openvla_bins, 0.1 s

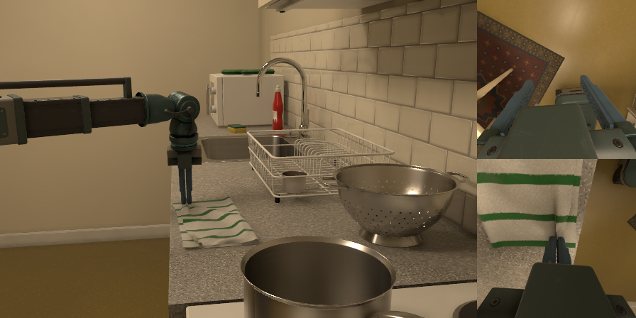R -131 101 1141, 0 94 35, -99 4 -11, 2. L -1071 43 1460, 1 98 22, 99 -4 13, 80. Camera 361, -1 -98 -22

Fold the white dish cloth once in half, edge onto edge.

128 128 128 128 128 128 95 128 128 128 128 128 128 255
